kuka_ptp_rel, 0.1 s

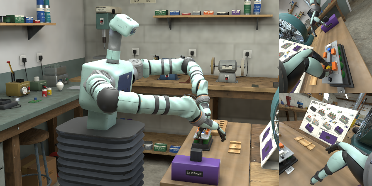R joints 64 77 -60 100 -95 42 -159, 559 -234 98, -9 50 -86, 99 17 0, 81, tips 13 -10 103, 18 89 104, 3 90 105. L joints 94 48 -88 102 89 -44 35, 503 -1 72, 0 -3 -100, -53 85 -3, 3, tips 14 -28 104, 13 -49 106, 6 -38 52. Torso joints 232. Base. Camera 727 -1658 542, -31 93 -18, 95 31 0

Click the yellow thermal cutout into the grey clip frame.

L: PTP_REL {A1 -0.16, A2 0.09, A3 -0.01, A4 -0.05, A5 0.00, A6 0.11, A7 -0.25}
L: GRIP(0.0)
L: SET_thumb({thumb_x 0.1, thumb_y -1.4, thumb_z -0.4})
